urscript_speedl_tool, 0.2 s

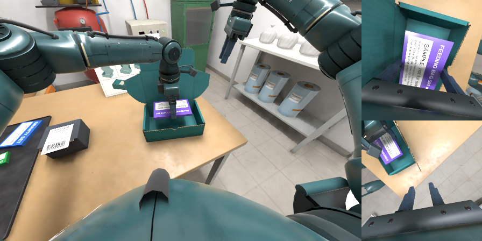R 164 167 494, -17 98 2, 10 0 99, 36. L -36 320 383, 0 100 0, 16 0 -99, 97. Base. Camera 433, 0 72 69, 100 0 0

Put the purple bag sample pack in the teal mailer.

speedl(in_tool([0.000, 0.000, 0.000, 0.00, 0.00, 0.00]), a=5) # right
rq_move(172) # right
speedl(in_tool([0.006, -0.002, 0.132, 0.00, 0.00, 0.00]), a=5) # left
rq_move(56) # left
set_base([0.000, 0.000, 0.00])
